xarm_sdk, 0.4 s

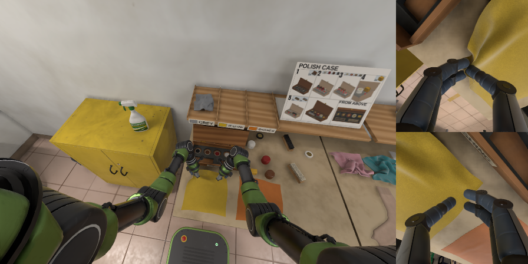R 488 -95 853, 2 0 -100, 70 -71 2, 12, tips 0 -19 144, 12 11 146, -12 10 145. L 486 95 856, 4 0 -100, -71 -70 -2, 0, tips 0 15 144, 12 3 145, -12 1 145. Base. Camera 107 10 1811, 59 9 -80, 14 -99 0
right.set_servo_cartesian([488.0, -94.9, 852.5, 179.0, -0.9, 44.7])
right.set_gripper_position(81)
right.move_thumb(0.0, -18.6, 144.0)
right.move_index(11.5, 11.3, 145.7)
right.move_middle(-11.5, 9.7, 145.5)
left.set_servo_cartesian([485.7, 95.1, 855.7, -178.7, -1.6, -45.4])
left.set_gripper_position(0)
left.move_thumb(0.0, 15.2, 143.9)
left.move_index(11.5, 3.0, 145.1)
left.move_middle(-11.5, 1.2, 144.9)
base.move(0.0, 0.0, 0.0)

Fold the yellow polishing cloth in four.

right.set_servo_cartesian([496.2, -86.9, 831.9, 179.9, -0.2, 44.7])
right.set_gripper_position(283)
right.move_thumb(0.0, -30.1, 145.0)
right.move_index(11.5, 29.3, 146.4)
right.move_middle(-11.5, 29.6, 146.4)
left.set_servo_cartesian([485.2, 92.3, 853.4, -178.6, -1.6, -45.5])
left.move_thumb(0.0, 8.0, 141.7)
left.move_index(11.5, 8.4, 142.7)
left.move_middle(-11.5, 6.2, 142.6)
base.move(0.0, 0.1, 0.0)
